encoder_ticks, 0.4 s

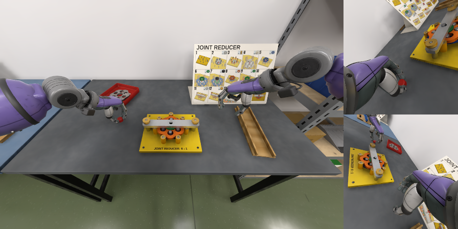R joints 143 68 -115 111 100 -47 -5, 508 -223 121, 1 0 -100, 71 70 1, 45, tips 14 17 124, 24 77 126, 6 77 125, -10 40 66. L joints 112 68 -92 110 73 -47 18, 530 232 45, 1 0 -100, -86 50 0, 16, tips 16 -32 124, 24 -62 125, 7 -63 125, -10 -42 56. Torso joints 387. Base. Head 0 45. Camera 181 0 418, 71 0 -71, 0 -100 0
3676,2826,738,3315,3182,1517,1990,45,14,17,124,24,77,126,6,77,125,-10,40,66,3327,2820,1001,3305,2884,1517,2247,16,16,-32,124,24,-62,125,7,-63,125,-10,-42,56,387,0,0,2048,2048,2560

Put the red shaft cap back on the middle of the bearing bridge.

3676,2826,738,3315,3182,1517,1991,45,15,17,124,24,77,126,6,77,125,-10,40,66,3338,2822,1010,3308,2899,1499,2242,1,16,-49,118,23,-54,122,6,-53,121,-10,-43,56,387,0,0,2048,2049,2559
